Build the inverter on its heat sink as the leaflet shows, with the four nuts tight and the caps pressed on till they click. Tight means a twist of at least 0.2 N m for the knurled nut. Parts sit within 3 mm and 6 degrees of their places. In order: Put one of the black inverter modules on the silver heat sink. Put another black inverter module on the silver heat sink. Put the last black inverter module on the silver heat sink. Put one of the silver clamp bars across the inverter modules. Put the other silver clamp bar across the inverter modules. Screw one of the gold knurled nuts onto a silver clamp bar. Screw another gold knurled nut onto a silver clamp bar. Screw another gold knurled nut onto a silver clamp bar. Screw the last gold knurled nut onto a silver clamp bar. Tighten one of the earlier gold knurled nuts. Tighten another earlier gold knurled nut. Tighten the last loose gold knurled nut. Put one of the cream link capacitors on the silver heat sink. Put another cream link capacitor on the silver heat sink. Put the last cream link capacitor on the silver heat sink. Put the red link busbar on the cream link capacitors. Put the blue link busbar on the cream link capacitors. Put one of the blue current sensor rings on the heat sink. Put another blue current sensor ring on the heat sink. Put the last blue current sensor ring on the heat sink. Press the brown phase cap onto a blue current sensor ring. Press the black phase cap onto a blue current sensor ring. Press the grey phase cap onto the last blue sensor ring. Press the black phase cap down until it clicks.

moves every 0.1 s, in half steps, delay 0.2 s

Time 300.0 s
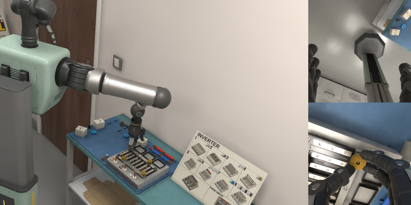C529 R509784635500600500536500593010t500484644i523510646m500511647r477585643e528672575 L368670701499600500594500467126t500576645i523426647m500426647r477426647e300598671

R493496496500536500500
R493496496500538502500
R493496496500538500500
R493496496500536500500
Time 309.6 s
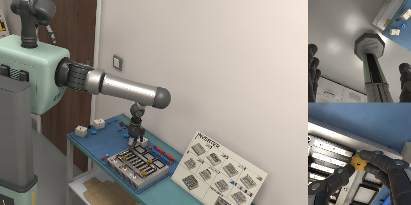C529 R508784635500600500538500592012t500484644i523509646m500513646r477578645e528672575 L368670701499600500594500467126t500576645i523426647m500426647r477426647e300598671

R496496497500528500500
hold
hold
Rt500519492i500489495m500483493
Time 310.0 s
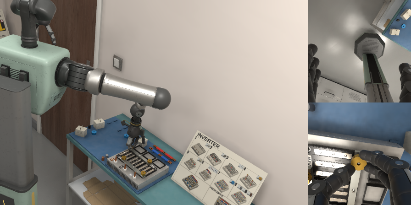C529 R508784634500600500556500583012t500484644i523508645m500514646r477577645e528672575 L368670701499600500594500467126t500576645i523426647m500426647r477426647e300598671

Rt500506497i500496498m500494498
Rt500499500i500501500m500501500
hold
R498498498i500501500
Rt500500499i500501500m500500499
Rt500498500i500504500m500502500r500502499
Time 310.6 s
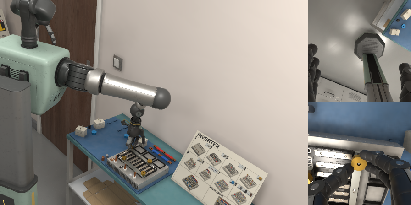C529 R508784634500600500556500583017t500481645i523510646m500516647r477577645e528672575 L368670701499600500594500467126t500576645i523426647m500426647r477426647e300598671

Rt500494500i500511500m500506500r500510495
Rt500493500i500514500m500506500r500516491
Rt500495500m500504500r500514492
Rt500499500i500504501m500501500r500514491
Rt500501500i500499501r500511492
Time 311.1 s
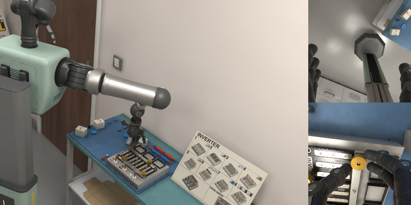C529 R508784634500600500556500583028t500476645i523521646m500521647r477589639e528672575 L368670701499600500594500467126t500576645i523426647m500426647r477426647e300598671

Rt500502500
hold
R498496500r500502498
R498490500
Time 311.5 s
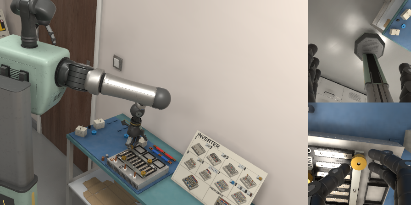C529 R508784634500600500556500583028t500476645i523522647m500522647r477601631e528672575 L368670701499600500594500467126t500576645i523426647m500426647r477426647e300598671

R499482496
R503472486500498498500
R508466473500494498500t500498500i500502500m500502500
R514470450500490500500
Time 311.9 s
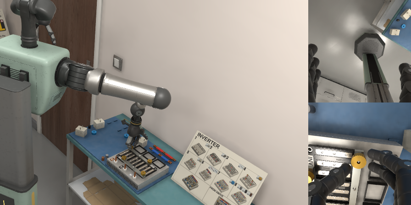C529 R508781634500600500556500583027t500477645i523521647m500522647r477602629e528671572 L368670701499600500594500467126t500576645i523426647m500426647r477426647e300598671

R520474431500486502500
R525480417500482500500
R529486410500480500500
R531492408500480500500
